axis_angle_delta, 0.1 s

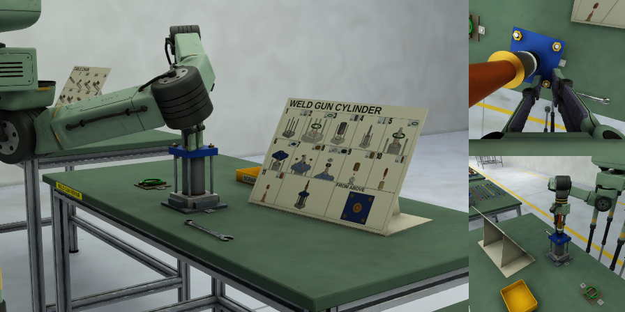R 637 31 174, 10 10 -99, 27 -96 -7, 19. Base. Camera -196 -1355 408, 56 81 -17, 82 -57 0

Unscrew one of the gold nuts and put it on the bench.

position: -0.1 -0.1 0.0; rotation: 0.10 0.08 -0.99 12.1
base: 0.0 0.0 0.0
